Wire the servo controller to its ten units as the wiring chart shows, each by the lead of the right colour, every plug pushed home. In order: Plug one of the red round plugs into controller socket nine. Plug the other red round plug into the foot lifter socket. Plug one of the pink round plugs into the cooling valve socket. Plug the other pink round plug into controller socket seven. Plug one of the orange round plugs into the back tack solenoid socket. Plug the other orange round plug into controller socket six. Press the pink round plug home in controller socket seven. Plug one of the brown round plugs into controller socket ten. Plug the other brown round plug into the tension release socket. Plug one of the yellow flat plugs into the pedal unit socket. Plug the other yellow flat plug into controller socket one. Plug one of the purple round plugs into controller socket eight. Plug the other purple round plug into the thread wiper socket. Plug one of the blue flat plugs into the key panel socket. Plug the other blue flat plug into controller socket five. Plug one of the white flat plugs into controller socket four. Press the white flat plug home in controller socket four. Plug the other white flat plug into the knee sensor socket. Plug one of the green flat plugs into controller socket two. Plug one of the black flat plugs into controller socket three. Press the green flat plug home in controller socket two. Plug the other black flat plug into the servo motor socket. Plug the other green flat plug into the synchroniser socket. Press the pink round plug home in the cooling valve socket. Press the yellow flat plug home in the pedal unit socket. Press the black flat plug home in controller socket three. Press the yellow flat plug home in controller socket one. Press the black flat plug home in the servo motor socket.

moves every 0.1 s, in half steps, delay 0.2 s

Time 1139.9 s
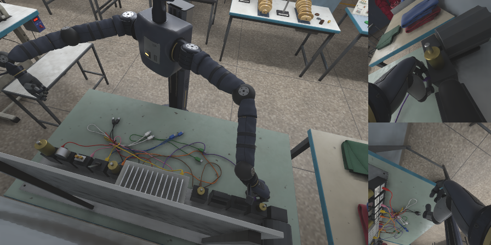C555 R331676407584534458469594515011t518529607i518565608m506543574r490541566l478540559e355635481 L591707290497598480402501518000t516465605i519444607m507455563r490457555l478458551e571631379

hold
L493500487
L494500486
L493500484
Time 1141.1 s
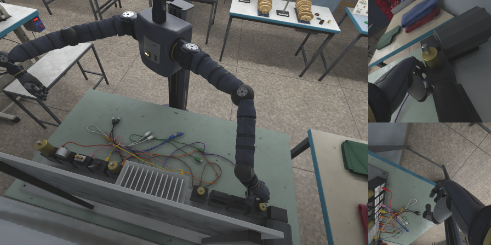C555 R331676407584534458469594515011t518529607i518565608m506543574r490541566l478540559e355635481 L590707289497598480402501518000t514464605i519444607m507455563r490457555l478458551e569631378

hold
L496498493
L496498499
L497500503
L499500507
L501498510
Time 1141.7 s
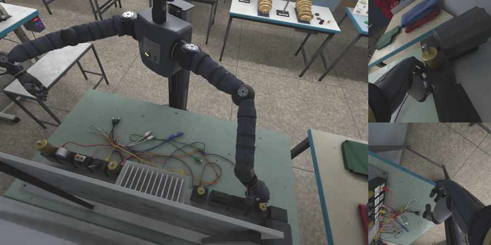C555 R331676407584534458469594515011t518529607i518565608m506543574r490541566l478540559e355635481 L590707290497598480402501518000t515464605i519444607m507455563r490457555l478458551e571631380

L501498510t503486492i504515490
R500500500 L504498510t502484491i504517489
hold
L504500507
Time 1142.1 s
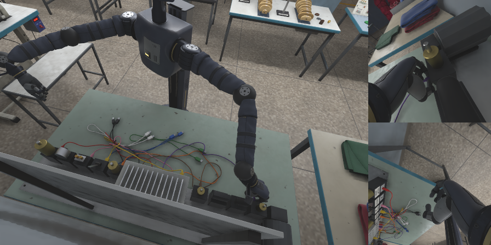C555 R331676406584534458470594515011t518529607i518565608m506543574r490541566l478540559e355635481 L590707290497598480402500519000t518464605i519444608m507455563r490457555l478458551e572632381

R500498503 L503500506i504517488
hold
hold
hold
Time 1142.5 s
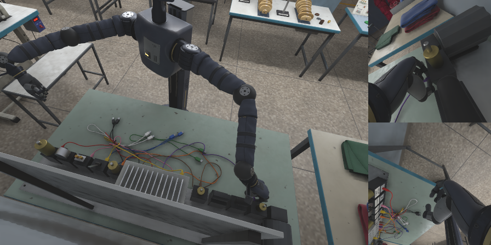C555 R331676406584534458470594515011t518529607i518565608m506543574r490541566l478540559e355635481 L590707290497598480402500519000t518464605i519444608m507455563r490457555l478458551e572632381

L500498503500500500500
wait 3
L499498501
hold
hold
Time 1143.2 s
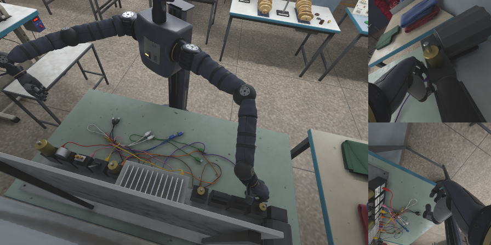C555 R331676406584534458469594515011t518529607i518565608m506543574r490541566l478540559e355635481 L590707290496598480402500519000t518464605i519444608m507455563r490457555l478458551e572632380

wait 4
Lt501484491i504517487
Lt501485492i504517488
L500498503t500492496i502509495
L501500504t501500500i500501500
L503500506t500502500i499499500
Lt500503501i499498499
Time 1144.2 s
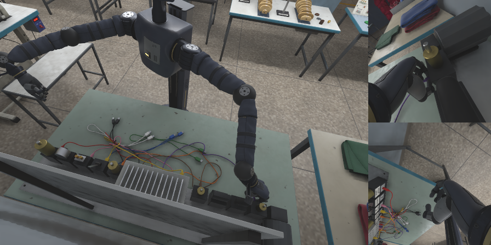C555 R331676406584534458469594515011t518529607i518565608m506543574r490541566l478540559e355635481 L590707290496598480402500518000t517465605i519444608m507455563r490457555l478458551e572632380

Lt500504501i500497499
Lt499508500i499491499m500501503r500502502l500501502
Lt499507500m500501507r500501503l500501503
Lt500502500m500502507r500502507l501502506
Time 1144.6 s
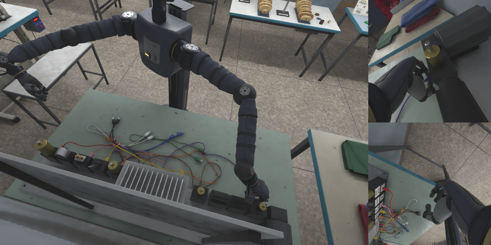C555 R331676406584534458469594515011t518529607i518565608m506543574r490541566l478540559e355635481 L590707291497598480402500519006t517469606i518440608m507455563r490457555l478458551e572632381

Li500499500m500500506r500500505l501501504
Lm500500505r500501503
Lr500500502l500500502
Lr500500502
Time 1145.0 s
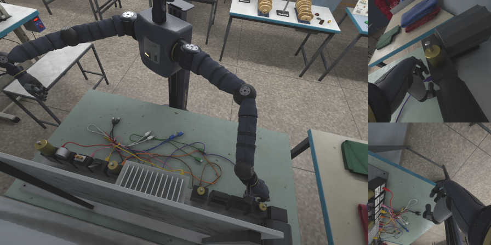C555 R331676406584534458469594515011t518529607i518565608m506543574r490541566l478540559e355635481 L590707291496598480402500519013t517473606i517433607m507457571r490459562l478460556e572632381

L500496500r500500502l500500502
L501494501r500500502
L501488501
L500484503r500501501l501501501
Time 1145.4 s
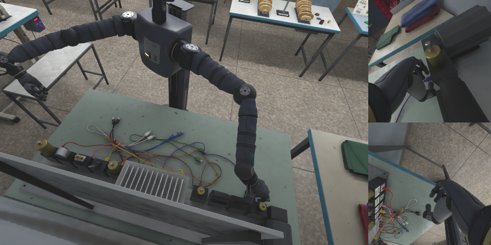C555 R331676406584534458469594515011t518529607i518565608m506543574r490541566l478540559e355635481 L590707291496598480402500518012t517472606i517433607m507457574r490459564l478460558e573632381

L501478504
L503474506r500500501
L506472511
L506470517
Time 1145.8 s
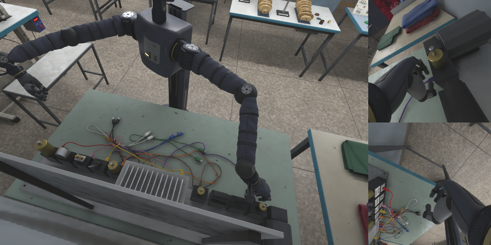C555 R331676406584534458469594515011t518529607i518565608m506543574r490541566l478540559e355635481 L591703291496598480402500518012t517472606i517433607m507457574r490460566l479461559e575632384

L507474527
L508478531
L507484527
hold
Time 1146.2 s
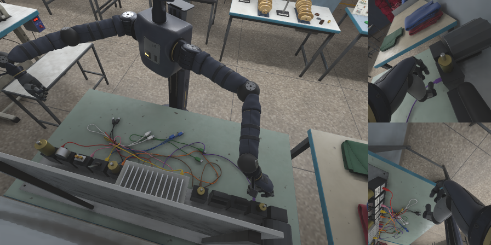C555 R331676406584534458470594515011t518529607i518565608m506543574r490541566l478540559e355635481 L592697296497598480402500518012t517472606i517433607m507457574r490460566l479461560e580634390

hold
hold
L499500501501498499500t500501500
L497496511500494500500
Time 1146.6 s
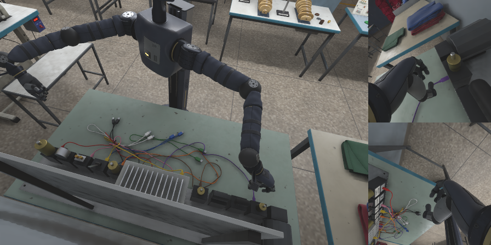C555 R331676406584534458469594515011t518529607i518565608m506543574r490541566l478540559e355635481 L592696298497598480402500519012t517472606i517433607m507457574r490460566l479461560e582635392

L491492523499490501500
L487488535499484501500
L481484544497480500500
L478478555496474499500
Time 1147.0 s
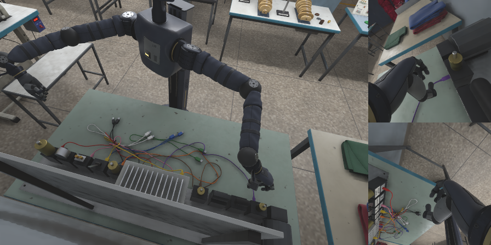C555 R331676406584534458469594515011t518529607i518565608m506543574r490541566l478540559e355635481 L591695301497598480401500513013t517473606i517433607m507457574r490460566l479461560e583635394

L476474564497470500500
L471476565497468500500
L466482562497468500500
L463486556499468501500
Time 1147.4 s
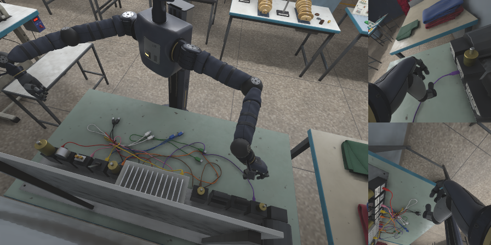C555 R331676406584534458469594515011t518529607i518565608m506543574r490541566l478540559e355635481 L587690313502597477400501493013t517473606i517433607m507457574r490460566l479461560e587637400

L463488551500466500500
L459490546500466500500
L456492541500468500500
L457496537501470501500e490484482
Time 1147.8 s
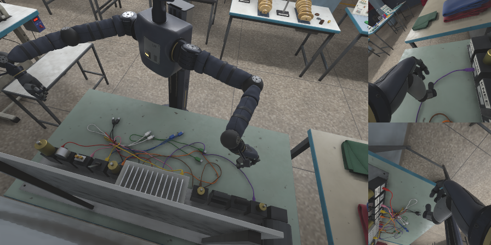C555 R331676406584534458469594515011t518529607i518565608m506543574r490541566l478540559e355635481 L579687325508597476405501469013t517473606i517433607m507457574r490460566l479461560e587636400

L462496532501472501500e490476479
Re499502499 L463498531501474501500e489464480
Re499502499 L463500531501476501500e487460479
Re499498499 L462500529501476501500e485462479
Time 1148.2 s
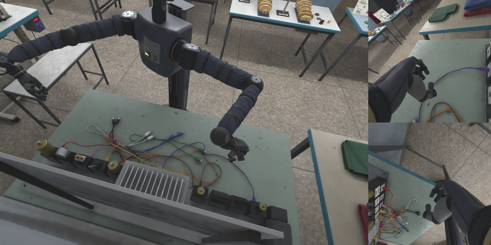C555 R331676406584534458469594515011t518529607i518565608m506543574r490541566l478540559e355635481 L571686333513597477414500450013t517473606i517433607m507457574r490460566l479461560e585631396

Re499500501 L463500528501474501500e483466477
L463498528503474500500e482472479
L460498531503474500500e480474480
L457498534500470500500e482476482
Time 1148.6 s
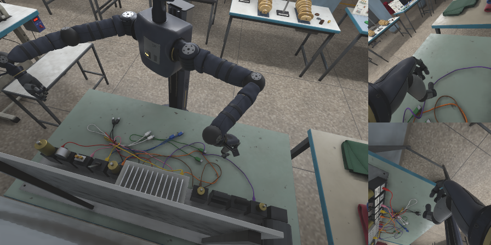C555 R331676406584534458469594515011t518529607i518565608m506543574r490541566l478540559e355634481 L563685339517597481425500434013t517473606i517433607m507457574r490460566l479461560e582624392

L455498537500468500500e483482483
L455496537500468500500e486486486
L455498537501468501500e489496486
L456502535501466501500e490504487
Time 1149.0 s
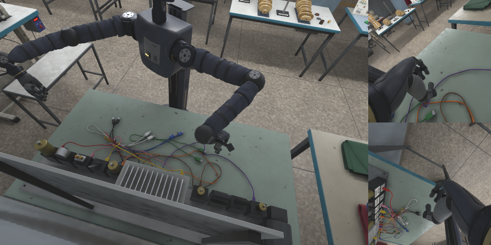C555 R331676406584534458469594515011t518529607i518565608m506543574r490541566l478540559e355635481 L553685347521597485441500420013t517473606i517433607m507457574r490460566l479461560e578620388

L456506532501466501500e490510487
L455510531500468500500e492518489
L453510529500468500500e492524489
L453512529500468500500
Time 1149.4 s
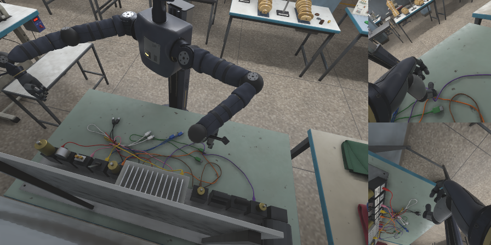C555 R331676406584534458469594515011t518529607i518565608m506543574r490541566l478540559e355635481 L544686354524597491462500407013t517473606i517433607m507457574r490460566l479461560e576622385

L453512529501468501500
L453512529500466503500
L455514528499466501500
L456516527500468500500
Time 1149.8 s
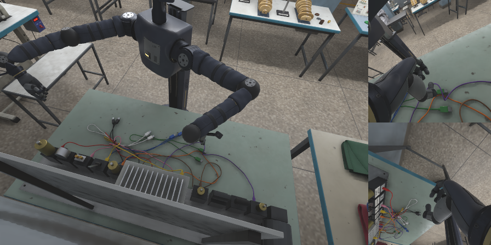C555 R331676406584534458469594515011t518529607i518565608m506543574r490541566l478540559e355635481 L534688361525597497485501401013t517473606i517433607m507457574r490460566l479461560e575629383

L455516525501468501500
L453516527501468501500
L455516528500468500500
L456518529500468500500
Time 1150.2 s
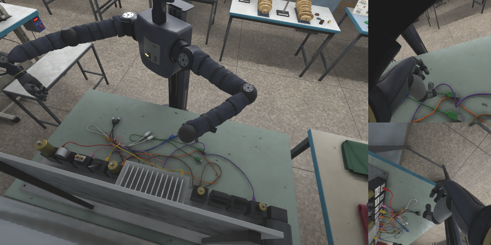C555 R331676406584534458469594515011t518529607i518565608m506543574r490541566l478540559e355635481 L524691367525597503510500400013t517473606i517433607m507457574r490460566l479461560e574634382

L457518528499466501500
L457520525499466501500
L459524521500468500500
L460532522501468501500
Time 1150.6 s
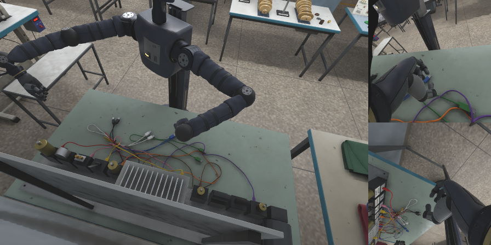C555 R331676406584534458469594515011t518529607i518565608m506543574r490541566l478540559e355635481 L514695373524597508534500406013t517473606i517433607m507457574r490460566l479461560e574636382

L467538521500470503500
L480546514499476501500
L490548507499482501500
L496542501500488500500
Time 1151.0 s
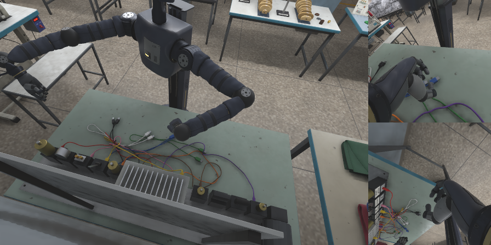C555 R331676406584534458469594515011t518529607i518565608m506543574r490541566l478540559e355635481 L507703377522597514554500416013t517473606i517433607m507457574r490460566l479461560e574638383

L499528499500492500500
L500512500
L501502501
hold
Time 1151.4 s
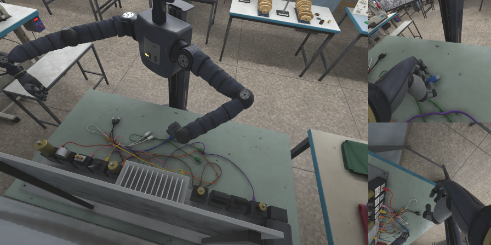C555 R331676406584534458469594515011t518529607i518565608m506543574r490541566l478540559e355635481 L506710378521597516561500421013t517473606i517433607m507457574r490460566l479461560e573640383

L500500500
hold
L500502500
L500504500
L500506500
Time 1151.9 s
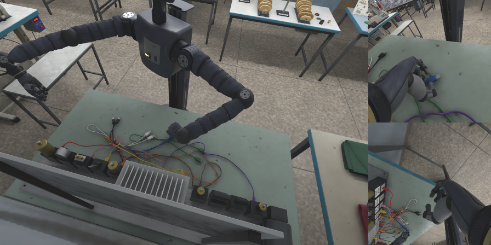C555 R331676406584534458469594515011t518529607i518565608m506543574r490541566l478540559e355635481 L506711378520597515561500420013t517473606i517433607m507457574r490460566l479461560e574640383

L499506501
L499504501
L500504500
L501504501
